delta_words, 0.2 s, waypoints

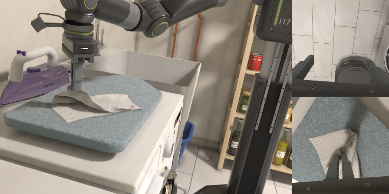R -148 224 667, -1 100 4, -48 -4 88, 7. L 609 252 383, 0 100 0, -96 0 28, 110. Camera 334, 4 33 94, 99 -11 0

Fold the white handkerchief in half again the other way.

R right 1 up 3 near 5 ccw 1 close 7 L right 0 tipaway 0
